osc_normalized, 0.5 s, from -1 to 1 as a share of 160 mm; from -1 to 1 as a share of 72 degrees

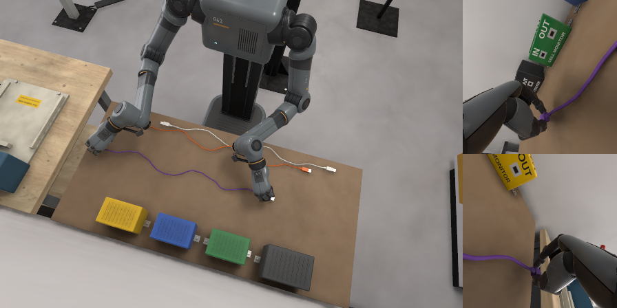R 630 -409 47, 11 -57 -82, 95 -17 25, 2, tips 13 32 123, 24 58 124, 6 44 71, -13 40 63. L 592 298 35, 8 56 -82, -94 -23 -25, 2, tips 14 -33 123, 25 -58 124, 6 -44 69, -13 -40 62. Base. Camera 883 188 1085, -36 -7 -93, -31 95 5

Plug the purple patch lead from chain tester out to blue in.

[0.117, 0.586, 0.266, 0.014, 0.046, 0.273, 1.00, -0.010, -0.058, 0.023, 0.000, 0.056, 0.026, 0.000, 0.001, -0.028, 0.000, 0.000, -0.023, 0.089, 0.098, 0.240, -0.035, 0.042, -0.267, 0.99, 0.003, -0.016, -0.005, -0.006, 0.011, -0.006, 0.000, -0.001, -0.035, -0.001, -0.007, -0.023, 0.000, 0.000, 0.000]
